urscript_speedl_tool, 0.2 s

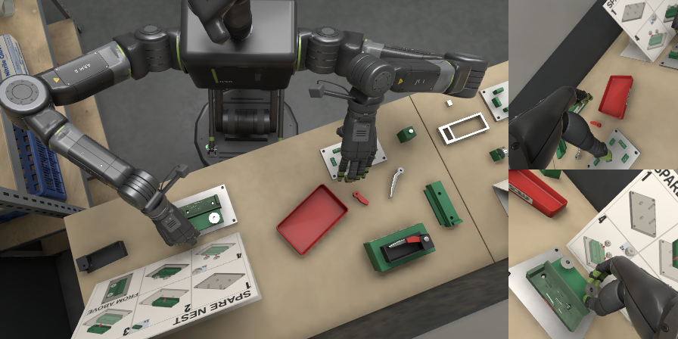R -181 955 66, 0 100 1, 62 0 -78, 21, tips 16 28 124, 24 63 125, 6 64 125, -10 42 56, -22 42 51. L 212 805 231, 0 100 0, -1 0 100, 96, tips 15 12 123, 21 -106 124, 4 -106 125, -13 -107 122, -28 -104 102. Base. Camera 1009, 0 97 23, 100 0 0

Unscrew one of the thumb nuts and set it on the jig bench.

speedl(in_tool([-0.004, 0.003, 0.002, 0.02, -0.02, -1.24]), a=5) # right
rq_move(239) # right
set_thumb([0.000, 0.000, 0.000]) # right
set_index([0.000, 0.000, 0.000]) # right
set_middle([0.000, 0.000, 0.000]) # right
set_ring([-0.005, 0.005, -0.005]) # right
set_little([0.000, 0.000, 0.000]) # right
speedl(in_tool([0.000, 0.000, 0.000, 0.00, 0.00, 0.00]), a=5) # left
rq_move(0) # left
set_thumb([0.000, 0.000, 0.000]) # left
set_index([0.000, 0.000, 0.000]) # left
set_middle([0.000, 0.000, 0.000]) # left
set_ring([0.000, 0.000, 0.000]) # left
set_little([0.000, 0.000, 0.000]) # left
set_base([0.000, 0.000, 0.00])
